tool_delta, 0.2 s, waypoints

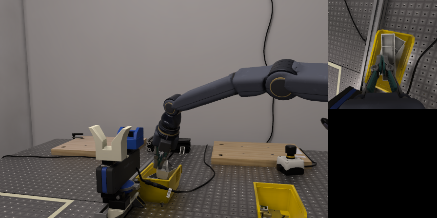R -21 287 913, -23 87 44, 97 24 2, 1. Camera 1182, 0 12 99, 100 1 0

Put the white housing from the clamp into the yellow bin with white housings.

R500500500500500501514
